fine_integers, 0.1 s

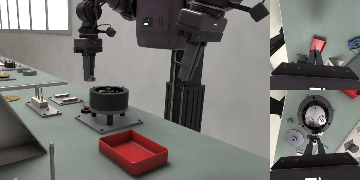R 437 -2 159, 0 -1 -100, 87 48 0, 16. L 460 428 222, 4 -26 -97, 99 14 0, 5. Base. Camera 855 725 293, -64 -74 -22, -76 65 4
43737,-160,15887,15929,27026,-51,1619,45966,42842,22178,19193,22191,-2553,462,0,0,0

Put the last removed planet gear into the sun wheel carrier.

42287,3151,16610,15942,27047,13,0,45960,42816,22227,19192,22184,-2550,0,-4,5,2
